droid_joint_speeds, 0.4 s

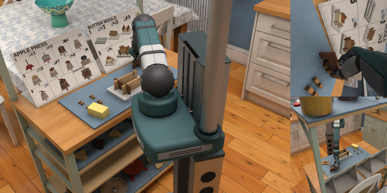R joints 95 73 60 -2 -49, -26 -768 53, -48 -29 -83, 52 -85 0, 5, tips 15 34 124, 21 54 126, 4 55 125. Torso joints 706. Base. Camera 271 851 961, -16 -80 -59, -97 22 -4

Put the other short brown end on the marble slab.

[0.00, -0.04, 0.04, 0.00, 0.00, 1.00, 0.000, 0.000, 0.000, 0.000, 0.000, 0.000, 0.000, 0.000, 0.000, 0.000, 0.000, 0.000, 0.000]
